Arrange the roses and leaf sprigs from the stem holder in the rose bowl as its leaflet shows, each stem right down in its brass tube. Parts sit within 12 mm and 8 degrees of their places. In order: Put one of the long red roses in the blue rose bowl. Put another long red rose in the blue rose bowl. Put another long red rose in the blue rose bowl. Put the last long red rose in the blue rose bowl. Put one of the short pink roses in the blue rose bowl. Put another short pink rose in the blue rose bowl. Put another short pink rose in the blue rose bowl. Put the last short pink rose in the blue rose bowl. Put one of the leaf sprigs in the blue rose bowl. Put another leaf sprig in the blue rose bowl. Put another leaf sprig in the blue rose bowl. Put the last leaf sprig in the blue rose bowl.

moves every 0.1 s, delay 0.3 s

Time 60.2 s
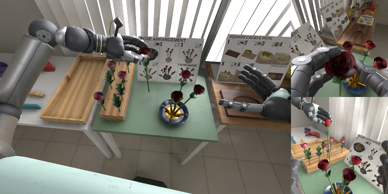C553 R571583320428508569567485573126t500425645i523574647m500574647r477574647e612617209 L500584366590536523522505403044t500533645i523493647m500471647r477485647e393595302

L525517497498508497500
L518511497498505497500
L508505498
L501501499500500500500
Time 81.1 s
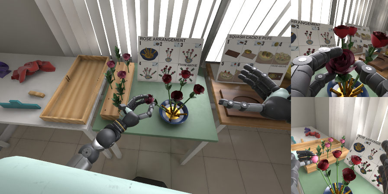C553 R571583321428507569567485573126t500425645i523574647m500574647r477574647e612617209 L501628340569492572571490430044t500532645i523495645m500471647r477488647e411629222

L502504500
L502504500
L502504500
L502504500
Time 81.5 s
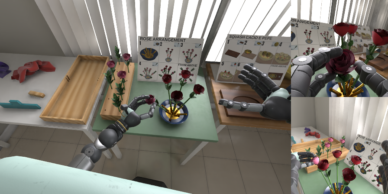C553 R571583321428507569567485573126t500425645i523574647m500574647r477574647e612617209 L502630341569492572571490430044t500533645i523495645m500471647r477488647e412630223

L502504500
L502504500
L502504500
L502504500
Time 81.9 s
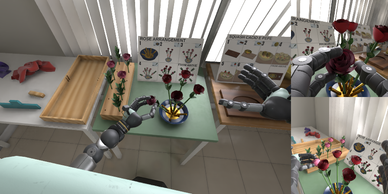C553 R571583321428507569567485573126t500425645i523574647m500574647r477574647e612617209 L503633341569492572571490430044t500533645i523495645m500471647r477488647e414630224

L501504500
L501504500
L502504500
L502504501
